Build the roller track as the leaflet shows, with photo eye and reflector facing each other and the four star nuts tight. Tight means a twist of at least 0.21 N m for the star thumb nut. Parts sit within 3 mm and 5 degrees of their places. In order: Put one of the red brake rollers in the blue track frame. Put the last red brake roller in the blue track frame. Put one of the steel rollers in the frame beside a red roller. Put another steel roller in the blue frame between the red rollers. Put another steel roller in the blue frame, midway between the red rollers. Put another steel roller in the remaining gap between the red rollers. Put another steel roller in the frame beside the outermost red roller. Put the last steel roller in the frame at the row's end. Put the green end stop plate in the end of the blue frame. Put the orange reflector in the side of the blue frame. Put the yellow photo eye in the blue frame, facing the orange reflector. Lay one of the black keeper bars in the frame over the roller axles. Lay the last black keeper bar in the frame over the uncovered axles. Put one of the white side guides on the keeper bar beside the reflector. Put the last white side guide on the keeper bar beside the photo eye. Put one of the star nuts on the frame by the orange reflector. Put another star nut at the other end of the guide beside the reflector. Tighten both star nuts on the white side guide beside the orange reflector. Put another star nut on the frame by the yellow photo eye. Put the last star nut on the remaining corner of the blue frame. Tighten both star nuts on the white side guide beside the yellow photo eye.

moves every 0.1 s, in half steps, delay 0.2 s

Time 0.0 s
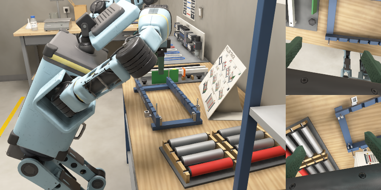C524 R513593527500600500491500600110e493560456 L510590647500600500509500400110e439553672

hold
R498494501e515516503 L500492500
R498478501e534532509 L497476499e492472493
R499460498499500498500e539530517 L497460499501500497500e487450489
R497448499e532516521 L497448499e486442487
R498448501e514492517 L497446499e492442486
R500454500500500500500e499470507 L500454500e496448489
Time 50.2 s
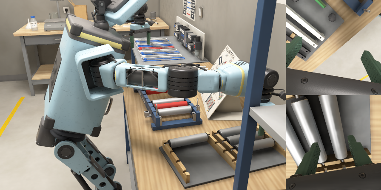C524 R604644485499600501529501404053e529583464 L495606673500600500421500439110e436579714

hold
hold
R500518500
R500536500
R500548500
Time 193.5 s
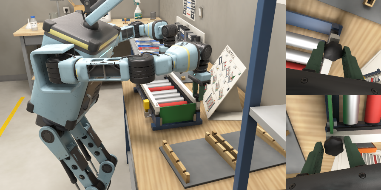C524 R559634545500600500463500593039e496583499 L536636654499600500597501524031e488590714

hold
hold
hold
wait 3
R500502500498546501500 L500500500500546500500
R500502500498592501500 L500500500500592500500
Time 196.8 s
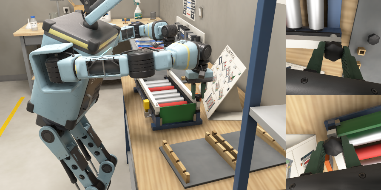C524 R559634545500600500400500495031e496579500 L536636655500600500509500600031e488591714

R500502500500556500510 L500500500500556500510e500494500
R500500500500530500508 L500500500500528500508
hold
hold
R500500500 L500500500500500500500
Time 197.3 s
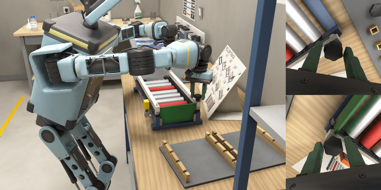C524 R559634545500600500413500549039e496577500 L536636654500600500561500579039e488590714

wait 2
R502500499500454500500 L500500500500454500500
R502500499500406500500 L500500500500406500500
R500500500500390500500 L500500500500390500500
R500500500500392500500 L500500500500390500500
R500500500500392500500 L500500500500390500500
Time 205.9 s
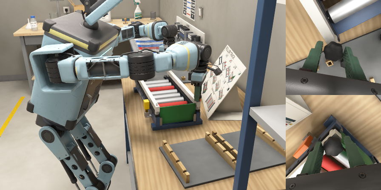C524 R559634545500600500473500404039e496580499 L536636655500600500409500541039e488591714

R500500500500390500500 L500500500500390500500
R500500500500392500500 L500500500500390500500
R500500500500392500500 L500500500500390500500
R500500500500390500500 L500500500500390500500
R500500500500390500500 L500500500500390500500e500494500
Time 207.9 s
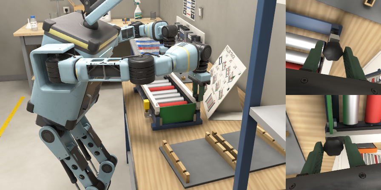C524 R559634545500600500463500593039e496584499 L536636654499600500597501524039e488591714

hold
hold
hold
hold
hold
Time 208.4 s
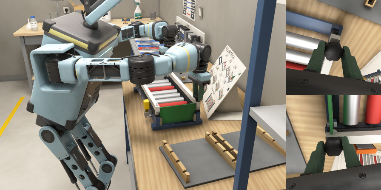C524 R559634545500600500462500593031e496584499 L536636654499600500597501524031e488591714

R500500500500548500500 L501500502499546498500
R500500500500594500500 L501500502499592498500
R500500500500608500500 L503500501500610500500e502498499
R502500499500608500500 L503500501500612500500
R502500499500610500500e499492498 L503500501499610498500
R502500499500610500500 L503500501499610498500e498496501
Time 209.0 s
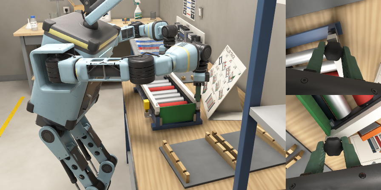C524 R559634545500600500527500596031e496584499 L536636654499600500592501460031e488591714

R502500499500610500500 L503500501499612498500
R501500497500610500500 L503500501499612498500
R501500497500610500500 L502500499499610498500
R501500497500610500500 L502500499498610501500
R499500498500610500500 L502500499498610501500
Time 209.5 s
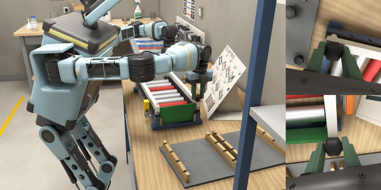C524 R559634545500600500597500525031e496582500 L536636655499600501511501401031e488590714

R499500498500610500500 L502500499497610499500
R499500498500610500500 L502500499497610499500e498494501
R499500498500610500500 L502500499498610501500
R499500498500610500500 L502500499498610501500
R499500498500610500500 L502500499498610501500
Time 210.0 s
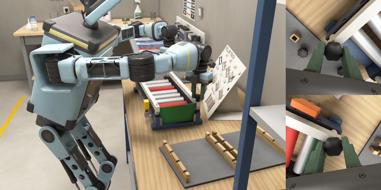C524 R559634545500600500571500429031e496582499 L536636655500600501420500440031e488590714

R499500498500610500500 L502500499500610500500
R499500498500610500500e500490500 L502500499500610500500
R499500498500610500500 L502500499500610500500
R499500498500610500500 L502500499500610500500e500494500
R499500498500610500500 L502500499500610500500
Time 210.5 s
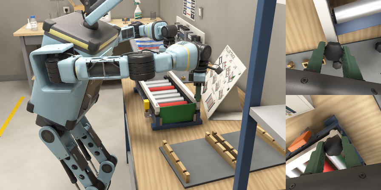C524 R559634545500600500474500403031e496581499 L536636655500600500408500539031e488591714

R500500500500610500500 L500500500500610500500
R500500500500610500500 L500500500500610500500
R500500500500610500500 L500500500500610500500
R500500500500610500500 L502500499500610500500
R500500500500606500500 L502500499500606500500
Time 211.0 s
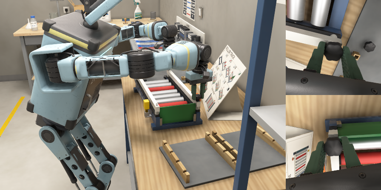C524 R559635545500600500403500474031e496579500 L536636655500600500488500599031e488591714

R500500500500584500500 L500500500500584500500
R500500500500556500510 L500500500500556500510e500494500
R500500500500528500508 L500500500500528500508
hold
L500500500
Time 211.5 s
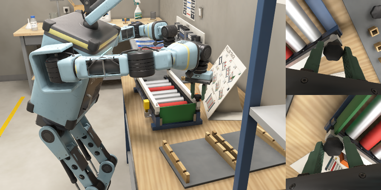C524 R559635545500600500412500548041e496578500 L536636654500600500559500580041e488591714

L500500500500500500500
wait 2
R500500500500454500500 L500500500501454502500
R500500500500408500500 L500500500501406502500
R500500500500392500500 L500500500500392500500
R500500500500392500500 L500500500500392500500
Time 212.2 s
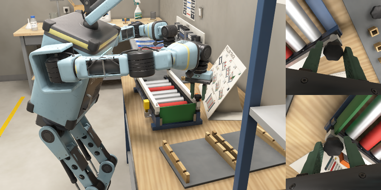C524 R559634545500600500407500536039e496578500 L536636655500600500549500587039e488591714

R500500500500390500500 L500500500500390500500
R500500500500390500500 L500500500500390500500e500494500
R500500500500390500500 L500500500500390500500
R500500500500390500500 L500500500500390500500
R500500500500392500500 L500500500500390500500
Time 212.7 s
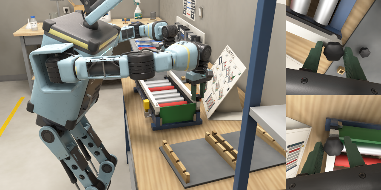C524 R559634545500600500421500438039e496580499 L536636655499600500450500587039e488591714

R500500500500392500500 L500500500501390502500
R500500500500390500500 L500500500501390502500
R500500500500390500500 L500500500500390500500e500494500
R500500500500390500500e500496500 L500500500502390499500
R500500500500390500500 L500498500500390500500
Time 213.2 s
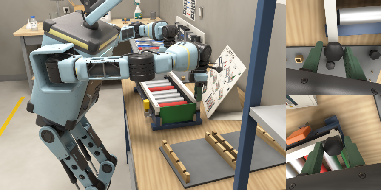C524 R559634545500600500513500401039e496581499 L536636655499600500400499500039e488591714

R500500500500390500500 L500500500500390500500
R500502500500392500500 L500502500500390500500
R500500500500392500500 L500500500500390500500
R500500500500390500500 L500500500500390500500
R500500500500390500500 L500500500500390500500
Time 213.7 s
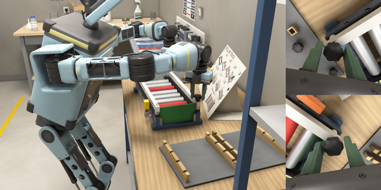C524 R559635545500600500592500461039e496582499 L536636654500600500450500413039e488591714

R500500500500390500500 L500500500500390500500e500494500
R500500500500390500500 L500500500500390500500
R500500500500392500500 L500500500500390500500
R500500500500392500500 L500500500500390500500
R500500500500390500500 L500500500500390500500
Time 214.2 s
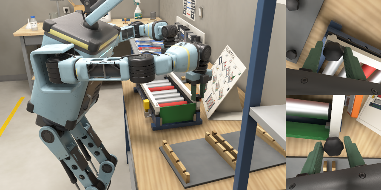C524 R559635545500600500580500560039e496583499 L536636654500600500550500413039e488590714

R500500500500390500500 L500500500500390500500
R500500500500396500500 L500500500500396500500
R500500500500418500500 L500500500500418500500e498494501
R500500500498444501500 L500500500500444500500
R500500500498472501500 L500500500500472500500
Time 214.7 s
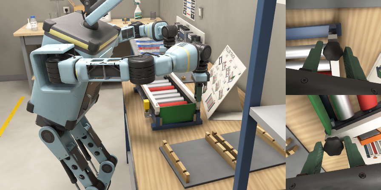C524 R559634545501600500490500600039e496584499 L536636655499600500600501498039e488591714

R500502500500492500500 L500502500500492500500
hold
R500500500500500500482 L500498500500500500482
R500500500
hold
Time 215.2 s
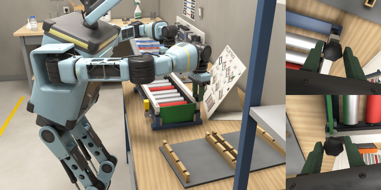C524 R559635545500600500465500593039e496583499 L536636654499600500597501524039e488590714

hold
hold
hold
R500500500500544500500 L501500502500544500500
R500500500500586500500 L501500502499588498500
R500500500500600500500 L501500502499602498500
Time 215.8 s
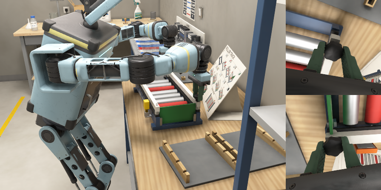C524 R559635545500600500468500595031e496583499 L536636654499600500598501520031e488590714

R500500500500602500500 L503500501500604500500
R500500500500604500500 L503500501500604500500
R500500500500602500500 L503500501500604500500e497494504
R500500500500602500500 L503500501499604498500
R500500500500602500500e499492498 L503500501500604500500
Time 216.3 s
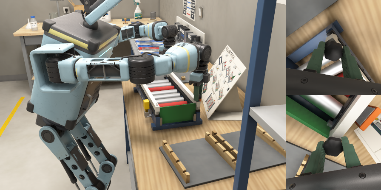C524 R559635545500600500560500580031e496583499 L536636654499600500573501431031e488591714

R500500500500602500500 L503500501500604500500
R500500500500602500500 L503500501500604500500
R500500500500602500500 L503500501498604501500
R499500498500604500500 L503500501498604501500
R499500498500604500500 L502500499497604499500
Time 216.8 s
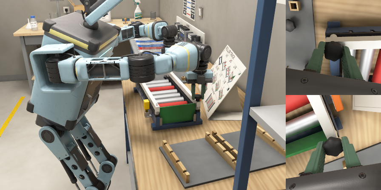C524 R559635545500600500600500496031e496582499 L536636655499600501484501401031e488591714

R499500498500602500500 L502500499497606499500e498494501
R499500498500602500500 L502500499498606501500
R500500500500602500500 L502500499500604500500
R500500500500602500500 L502500499498604501500
R499500498500602500500 L502500499498604501500
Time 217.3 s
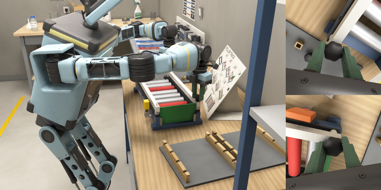C524 R559635545500600500553500415031e496582499 L536637655500600501409500459031e488590714

R499500498500604500500e500492500 L502500499498604501500
R499500498500604500500 L502500499500604500500
R500500500500602500500 L502500499500604500500
R500500500500602500500 L502500499500604500500
R500500500500602500500 L502500499500604500500e502494499
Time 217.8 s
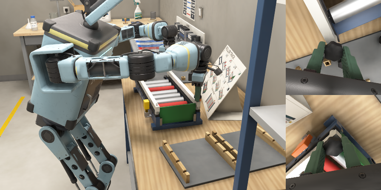C524 R559635545500600500459500409031e496581499 L536637655500600500415500553031e488591714

R500500500500602500500 L500500500500602500500
R500500500500602500500 L500500500500602500500
R500500500500600500500 L500500500500600500500
R500500500500578500500e498490501 L500500500500580500500
R500500500500554500500 L500500500500554500500
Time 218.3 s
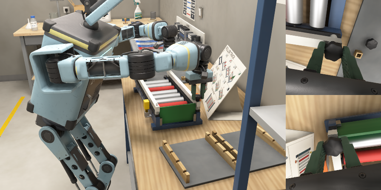C524 R559635545500600500402500481031e496580500 L536637655500600500495500600031e488591714

R500500500500528500500 L500500500500528500500
R500500500500510500500
L500500500500504500500
hold
hold
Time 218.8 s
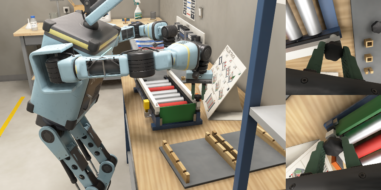C524 R559635545500600500401500514031e496578500 L536637654500600500528500596031e488591714

R500500500500518500500
R500500500500534500500
R500500500500532500500
R500500500500522500500
R500500500500512500500
hold
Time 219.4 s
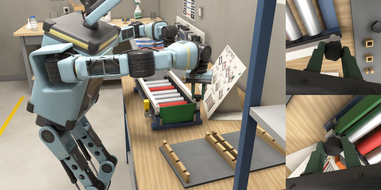C524 R559635545500600500405500530031e496578500 L536637654500600500529500596031e488591714

hold
R500500500500504500510 L500500500500500500510
hold
R500500500500502500500
hold
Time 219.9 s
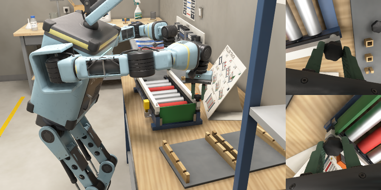C524 R559635545500600500406500534031e496578500 L536637654500600500529500596040e488591714

hold
hold
R500480500 L500480500
R500460500 L500460500
R500456500 L500456500
R499468498 L500468500
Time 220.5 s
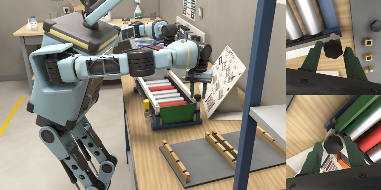C524 R559632545500600500406500535041e496577500 L536634654500600500529500596041e488591714

R502482499 L500482500
L500494500
hold
hold
B496499500
B485495500
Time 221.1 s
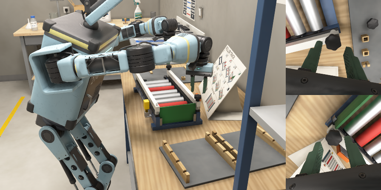C524 R559626545500600500406500535041e495574500 L536628655500600500529500596041e489589714

R496498500 B470489500
B458484500
B452482500
B452483500
B459486500
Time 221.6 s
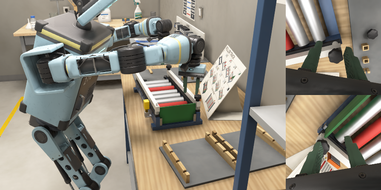C524 R547626544500600500406500535041e483574499 L525628653500600500529500596041e477589712

B471490500
B487495500
hold
hold
hold
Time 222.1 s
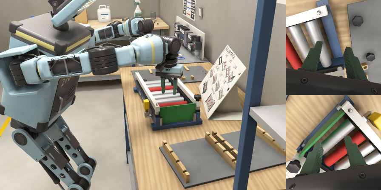C524 R525625541501600500406501535041e463574496 L503627651501600500529500596041e457589710

hold
hold
hold
hold
hold
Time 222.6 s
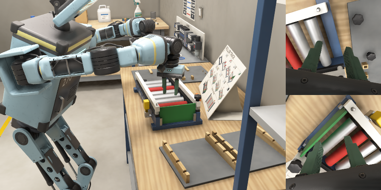C524 R527626541500600500406500535041e464574497 L504627651500600500529500596041e457589710

hold
R498478501 L494518515
R495456496 L491540530
R475448479500498500500 L486562546
R450452459500494500500 L483576557500498500500
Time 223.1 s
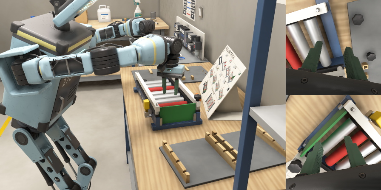C524 R527624541500600500406500535041e464573497 L504629652500600500529500596041e456589711

R433472441500492500500 L482578560
R423490430500492500500 L484570554
R420500428501492502500 L488554541
R419500430501492502500 L492534527
R419502430501490502500 L496516514
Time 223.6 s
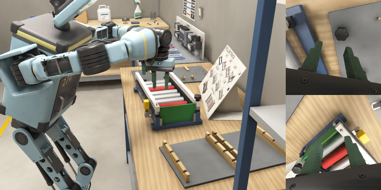C524 R513615529501600500405501530041e455567478 L500648666500600500528500596041e442590717

R419500430501490502500
R419500430499492503500
R419502430498492501500
R419502430500490500500
R419500430501490502500e411510441
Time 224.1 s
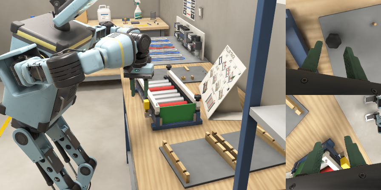C524 R491615510501600500403501522041e437568455 L499653670500600500528500596041e439589718

R418500429499492503500e408510448
R419500430499492503500
R423502435499492503500
R433500439500492500500
R450500454500494500500
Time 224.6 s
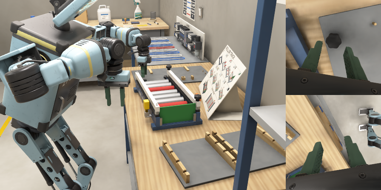C524 R469615491501600500401501514041e412572439 L499653670500600500528500596041e439589718

R467500473
R484500488499498503500
hold
R502500499
hold
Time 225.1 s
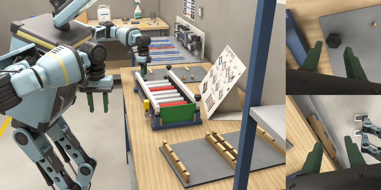C524 R457615480501600500400501509041e396577435 L499653670500600500528500596041e439589718

L500502500
L500514500
L500528500
L501540502
L498546501
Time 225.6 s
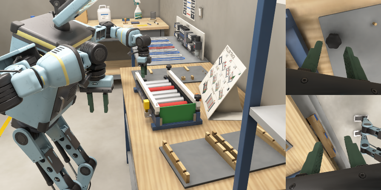C524 R457615480500600500400500509041e397577435 L499654670500600500528500596041e439589718

L500538500
L500524500
L500510500
hold
hold
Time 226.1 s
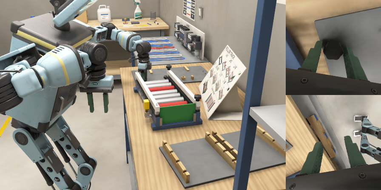C524 R457615480500600500400500509041e397577435 L499664670500600500528500596041e441591718

L500500500500500500480
hold
hold
hold
hold
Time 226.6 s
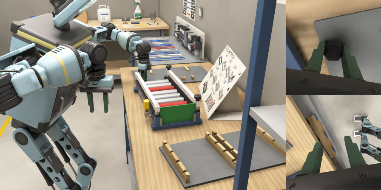C524 R457615480500600500400500509041e397577435 L499664670500600500528500596031e441591718

hold
L500478500
L500452500
L500424500
L499404498
L500396496
L500398488
